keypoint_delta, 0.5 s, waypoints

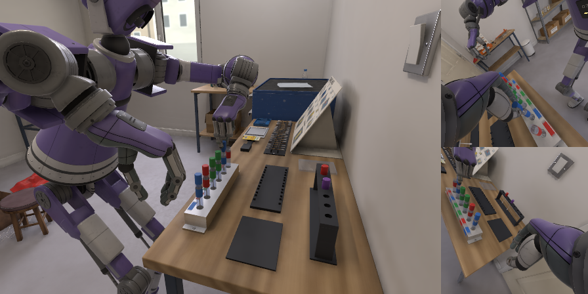R -110 206 332, 0 100 0, 98 0 19, 19, tips 15 30 125, 21 64 125, 4 64 125, -12 64 122. L 4 250 663, -1 100 -2, 48 2 88, 3, tips 15 -34 124, 16 -60 125, 7 -44 63, -10 -42 56. Base. Camera 1190, -1 37 93, 100 2 0

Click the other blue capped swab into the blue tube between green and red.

R500500500495500499504500501t500500500i500500500m500500500r500500500 L500511500498499496502499504t502483494i503517494m500500500r500501501
